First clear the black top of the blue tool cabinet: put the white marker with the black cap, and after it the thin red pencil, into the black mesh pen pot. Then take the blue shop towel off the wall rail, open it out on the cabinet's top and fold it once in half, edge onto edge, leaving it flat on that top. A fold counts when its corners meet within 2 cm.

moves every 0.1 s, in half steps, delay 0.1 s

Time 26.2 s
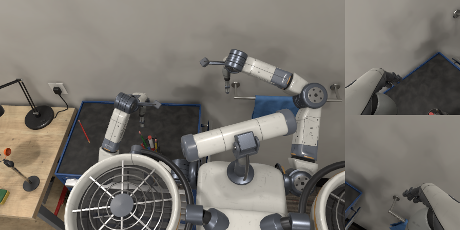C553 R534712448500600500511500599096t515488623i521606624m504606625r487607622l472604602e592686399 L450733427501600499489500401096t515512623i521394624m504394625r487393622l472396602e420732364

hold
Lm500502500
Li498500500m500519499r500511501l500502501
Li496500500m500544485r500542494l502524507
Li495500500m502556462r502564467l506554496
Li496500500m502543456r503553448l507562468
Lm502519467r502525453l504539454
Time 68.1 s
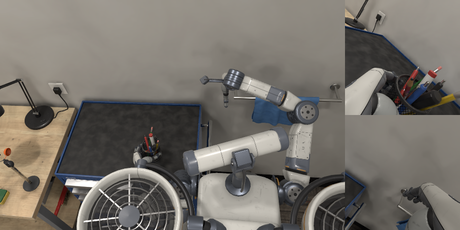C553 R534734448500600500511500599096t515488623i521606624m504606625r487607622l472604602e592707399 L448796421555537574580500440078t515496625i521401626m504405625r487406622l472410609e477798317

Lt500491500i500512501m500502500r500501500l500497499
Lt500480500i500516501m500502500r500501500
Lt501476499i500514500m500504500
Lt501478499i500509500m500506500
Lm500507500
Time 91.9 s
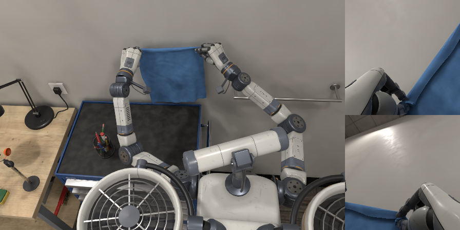C553 R501706484428527564485404523000t508538624i517549625m506545562r490543556l478542551e589741410 L441708491508547588472586457000t512461624i518449625m506455563r490457556l478458551e434755395

R430526522489498494500 L429526518497486494500
R464514512 L462514509
R493506504 L489504503500496500500
hold
hold
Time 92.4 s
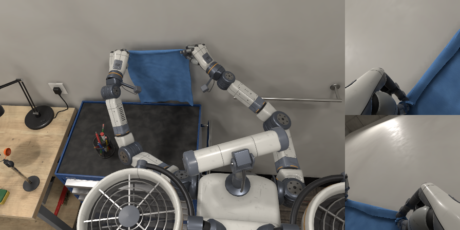C553 R491709487428531562483406528000t508538624i517549625m506545562r490543556l478542551e580739410 L431712494504548588477586454000t511461624i518449625m506455563r490457556l478458551e434755395

R504502504 L499500501
hold
hold
hold
hold
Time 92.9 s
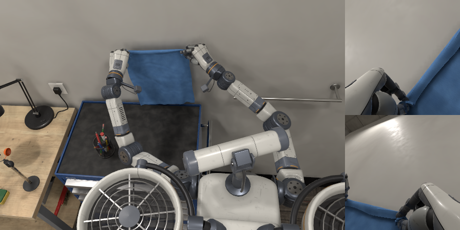C553 R491709487428532562483406528000t508538624i517549625m506545562r490543556l478542551e579739410 L431712494504548588477586454000t511461624i518449625m506455563r490457556l478458551e434755395

hold
hold
hold
hold
R504512490494496500500 L500510486494502497500
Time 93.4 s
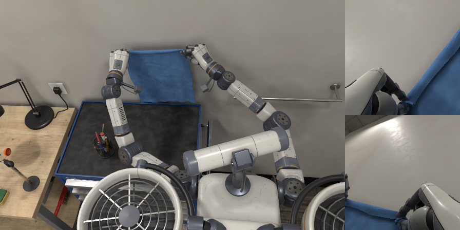C553 R491709487428532562483406528000t508538624i517549625m506545562r490543556l478542551e579739410 L431712494504548588477586454000t511461624i518449625m506455563r490457556l478458551e434755395

R503526475487492498500 L497524470490506496500
R502536462483490497500 L494534456489508494500
R501544452480488497500 L496542449489510494500
R500554445480488497500e545498496 L496550440489510494500
R499558438483490497500 L496556435489508494500
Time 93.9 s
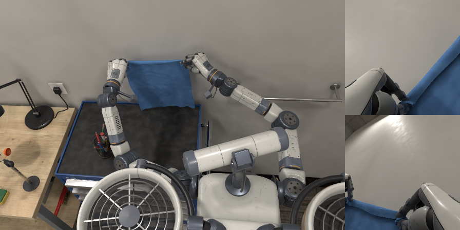C553 R490719475423541549478411540000t508538624i518549625m506545562r490543556l478542551e589738409 L430722482512555583478583448000t511461624i518450625m506455563r490457556l478458551e428761384

R499564432487492495500 L498560431490508496500
R496568429487494495500 L496566426489508497500
R495570428489494497500 L495570425490506498500
R493572426492494497500 L493572423492504497500
R493572429492494497500e520546489 L495572425492504497500
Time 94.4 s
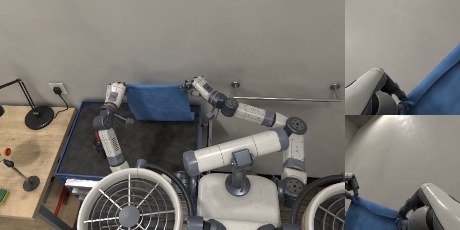C553 R488739453422548540474416548000t508538624i518549625m506545562r490543556l478542551e597750407 L427741460518561577478579443000t511461624i518450625m506455563r490457556l478458551e430777370

R495576428489494497500 L495576425492504497500
R493576429487492495500 L496576426490504498500
R495576431486492494500 L495578428490502498500
R493576429485492493500 L495578428489500497500
R493574432482490492500 L498576428489496497500
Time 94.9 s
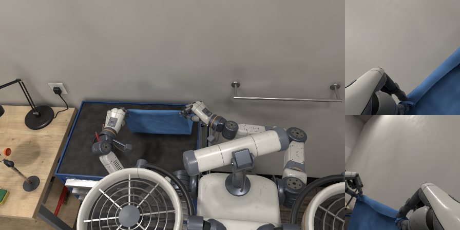C553 R486758435421554529468423556000t507538624i518549625m506545562r490543556l478542551e599763404 L425760442519565573479576438000t511461624i518450625m506455563r490457556l478458551e440791358

R493574432479490492500e504524490 L496576429487494498500
R493574435478490491500 L496574432487494498500
R493576435476490489500 L497574433487494498500
R493576435476490489500 L497574436486492497500
R493576435476490487500 L497572439484490498500
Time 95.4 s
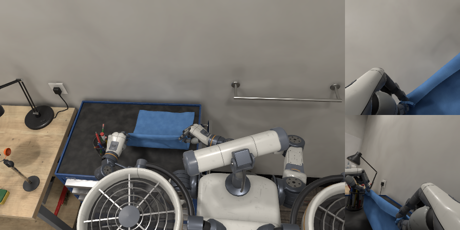C553 R484778416424564510457439567000t507538624i518548625m506545562r490543556l478542551e599771400 L423780424515573567485569429000t511461624i518450625m506455563r490457556l478458551e452800344

R494574439476492487500e492516494 L499568443484490498500
R494572439475492485500 L497566445486490497500
R493566440474492484500 L497562448486490497500
R493558446475492482500 L496554449483490497500
R494550450475492482500 L496548452483488497500
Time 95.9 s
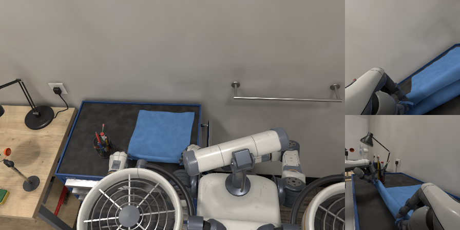C553 R482797399433573488445463575000t507538624i518548625m506545562r490543556l478542551e595775399 L422797408511581558494559419000t511461624i518450625m506455563r490457556l478458551e463802333

R494538459479494484500 L497538459487488498500
R495530469483496485500 L498528469490492498500
R498518483 L498516480493496498500
R500506494497498497500
L500500500
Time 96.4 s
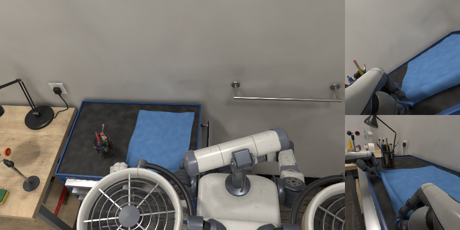C553 R481804392441577476440477577000t507538624i518548625m506545562r490543556l478542551e591775400 L421804401508585552500552415000t511461624i518450625m506455563r490457556l478458551e467802329

hold
hold
R504478516497506500500e500478511 L502482520
R508454531496512498500 L506464538
R509438547494514497500 L509450553
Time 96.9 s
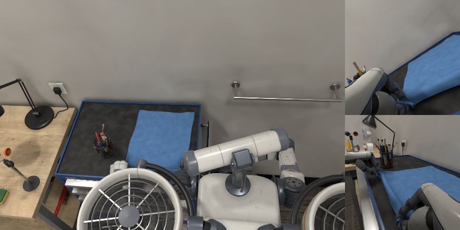C553 R482799395440577477443479579000t507538624i518548625m506545562r490543556l478542551e592771403 L422800405509585552500552415000t511461624i518450625m506455563r490457556l478458551e465802330

R510432554494516497500 L508444558
R511426564494516497500 L508438564
R511426570494516497500 L508436567
R512432577494516497500e508432514 L510440568
R514440578496514498500e508440509 L509446571500498500500
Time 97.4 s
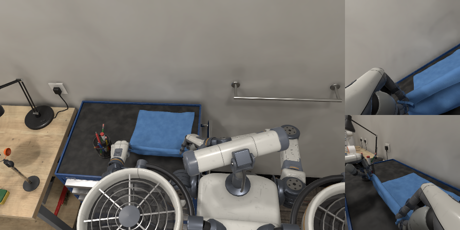C553 R485781413439578482455485588000t506538624i518547624m506545562r490543556l478542551e594755407 L425784422509585552499552414000t511461624i518450625m506455563r490457556l478458551e451798340

R513448584496514498500e510452504 L511452575499496499500
R513458589494516497500e501460504 L509462579494496497500
R513474595494514497500e500470503 L509474585490496496500
R512488596494514497500e494478503 L508486586486494494500
R512506596494514497500 L509502588483492494500
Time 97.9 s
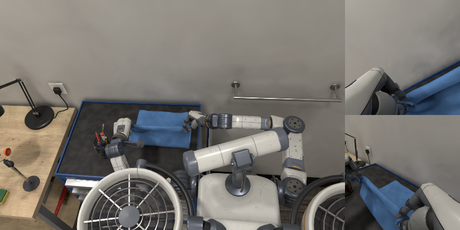C553 R489772437439578486466491594000t506539624i518547624m506545562r490543556l478542551e594744409 L428775444510589545504545411000t511461624i518450625m506455563r490457556l478458551e437789355

R510524595493514496500 L508520589479490492500
R509540591493514496500 L505534586476488492500
R511554584494516494500t512528489 L504546579475488494500
R509566577494516494500 L505556572473486492500
R508572567494516494500 L503562564475486491500e510480565
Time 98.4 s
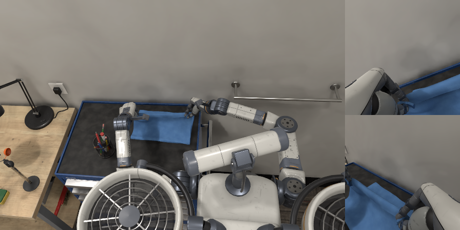C553 R492785462441580488480500598000t506539624i518547624m506545562r490543556l478542551e586748410 L431787467513597522517520403000t511461624i518451625m506455563r490457556l478458551e430775372

R507574554494516494500 L501562554478488494500e522494564
R506570544496514496500 L503560544479488495500
R508564534496512496500 L502558534479488495500
R506560527496510496500 L502552528482490495500
R505550520496510496500 L501542521486492497500
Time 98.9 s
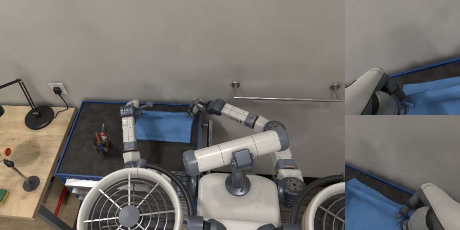C553 R493799471442581490490505599000t505539624i518547624m506545562r490543556l478542551e577755409 L432800476516599506526502404000t510461624i518451625m506455563r490457556l478458551e437774386

R504540513497508497500 L500532514489494500500
R504524507 L501520507
hold
R504506502
hold
R504502499e503494503 L500500497
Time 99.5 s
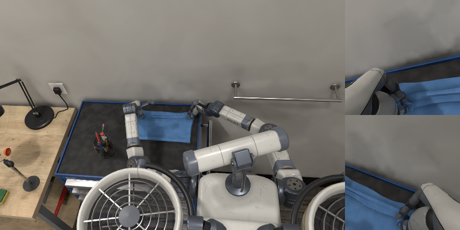C553 R493804473442581490493507600000t505539624i518547624m506545562r490543556l478542551e575757409 L432804478516599502529497404000t510461624i518451625m506455563r490457556l478458551e439774390

R502482487504496499500e518484505 L498482480507506502500
R501456472506490500500 L495462463517510503500
R497436456507486502500 L494446448524514505500
R497426448508484503500 L494434439528516506500
R497424439510484504500 L497432433530516508500
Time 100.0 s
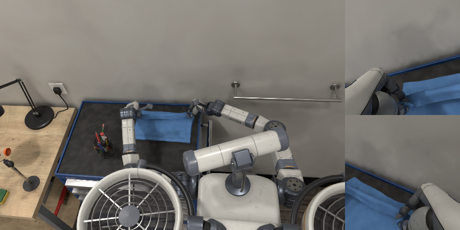C553 R492793466442580490486502599000t505539624i518547624m506545562r490543556l478542551e583751410 L431795471514598514522511403000t510461624i518451625m506455563r490457556l478458551e431775375

R496424429510482504500e544466500 L498434428531516509500
R495436419508482503500e540470498 L495442422530516508500e512540428
R492448411507484504500e533478497 L492452416528514509500
R492462408507484504500 L492468414525512509500
R494470406507484504500 L492476414522512509500
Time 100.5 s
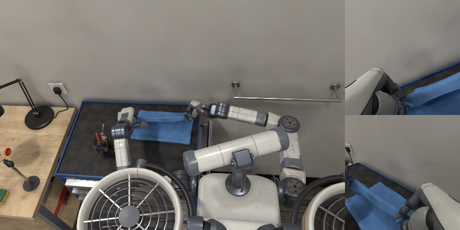C553 R489775446440579488471493596000t505539624i518547624m506545562r490543556l478542551e592745409 L429779452510591540508540409000t510461624i518451625m506455563r490457556l478458551e434785355

R495484419506488503500 L492488422518510508500
R494492439503492503500 L493494440514506506500
R499500487500498500500 L498502486501502501500
R503506538496504498500e499490501 L502506534490498496500
R507514574494508497500 L504514565482494492500
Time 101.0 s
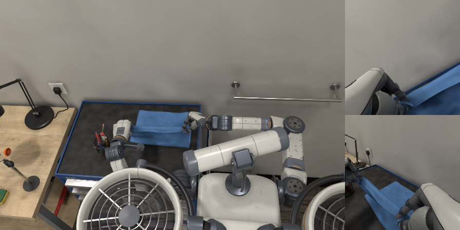C553 R488772433439578486466489593000t505539624i518547624m506545562r490543556l478542551e594745409 L427776440509586549502549413000t510461624i518451625m506455563r490457556l478458551e438789350

R508522586493510496500 L505520578479492492500
R509532588493514496500 L506528579476490492500
R509544588493516496500 L505538578473488492500
R509558585493516496500 L505550575472486491500
R508568575493516496500e466522502 L503558567473486492500e494464564
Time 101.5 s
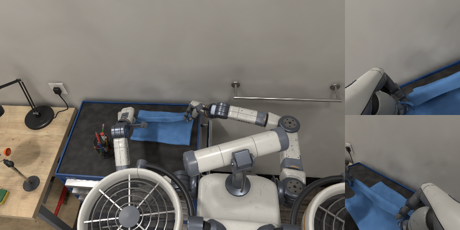C553 R491782457441580488477498597000t505539624i518547624m506545562r490543556l478542551e588748410 L430785462512595527514525404000t510461624i518451625m506455563r490457556l478458551e429776366

R507572562493516496500 L501562557475486494500e507480565
R506570550494516494500 L502560545475486494500e517492561
R506566538494514494500 L502556534478488494500
R505556528496512496500 L502548528482490495500
R505546520497510497500 L504540521484492498500
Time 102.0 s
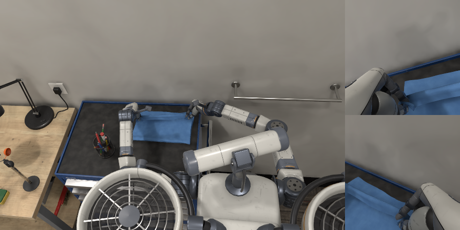C553 R492798468442581489488505599000t505540623i518547624m506545562r490543556l478542551e578754409 L431799472515598508525504403000t510462624i518452625m506455563r490457556l478458551e433773381

R505536517497510497500 L504530516487494498500
R505522511 L501518507493496498500
Li504523488
R501502501
hold
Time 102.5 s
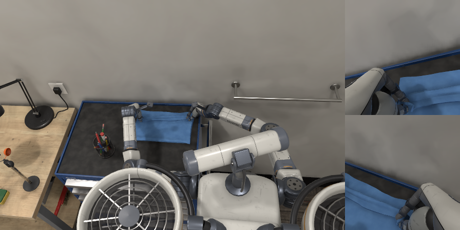C553 R492804471443581491493506600000t505540623i518547624m506545562r490543556l478542551e576757409 L431804474516599501529497404000t510462624i518452625m506455563r490457556l478458551e435773385

L501502501
R504500504t511518493i502487493m500499503r499499502l500499501 Lt507481492i502513493m500501503r500501502l500500501
Rt510501499i499505500m500498507r500498506l500499503 L501502501t506498498i499496499m500501506r500502506l501503503
R504500504t510489501i497520502m500500508r500496507l501498506 L500500503t505509500i497483501m500502508r500503507l501502505
R506498506t511487501i497520501m500501507r500498508 L501500504t505512501i496481501m500501508r500501507l500501504
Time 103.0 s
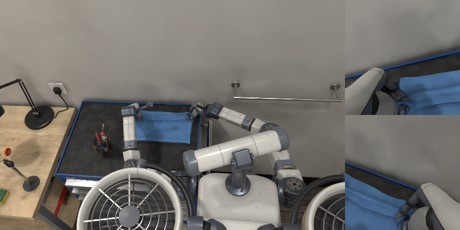C553 R492804471443582491493506600000t507538623i518551624m506543568r490541561l478540554e576756409 L431804475516599501529497404000t510463623i518449624m506456568r490460561l479461554e435773386

R507496507t511486501i496520500m500500506 L501496504t506513501i496480501m500500503r500500505l500500503
R506492506t503494500i498512499l500500502 L504492504t502506500i497486500m500500502
R508484506t500499501i499506500m500500502l500500502 L503482503t500501500i499496500m500500502l500500502
R513472505i500498501m500500501r500500501 L499470501i500502500m500500502
R518460499t499502500i501495501 L496454496i501505500l500500502
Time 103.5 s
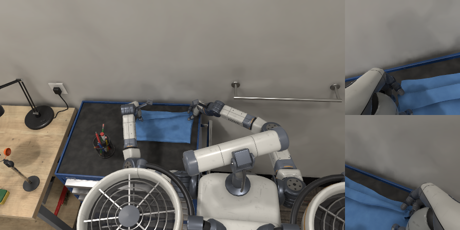C553 R495801473443582491494506600017t516526625i514572625m506544574r490540566l478539559e577755409 L431800476516599501529497404015t515474624i514429625m506457573r490460566l478461558e436771387

R520450492l501500501 L495444489t500499500i501504500m500499501
R519440479i500497500e540462504 L494434476
R515434466 L492428463
R510430452 L491424450
R504430444 L492428442
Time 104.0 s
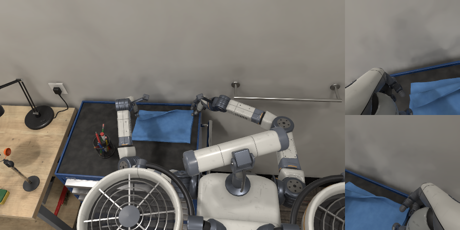C553 R499784466443582492494506600012t516528624i515567626m506543575r490540566l479539559e588746410 L428782468516599502529497404013t515473624i515433625m506456574r490460566l478461559e430765384

R503438445 L494438445
R501450452 L496448452
R501472475 L498472474
L497490491
R500500500 L500500500
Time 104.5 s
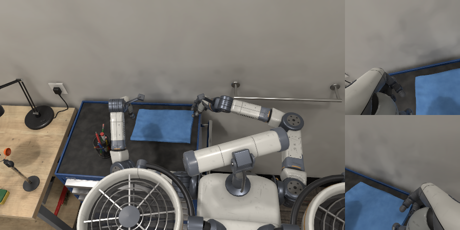C553 R499774456443582492494506600012t516528624i515567626m506543575r490540566l479539559e592740409 L427771458516599502529497404013t515473624i515433625m506456574r490460566l478461559e426761379

hold
L499500499501498501500
L492496488511490506500
L484492477521480510500
L475486463529472516500
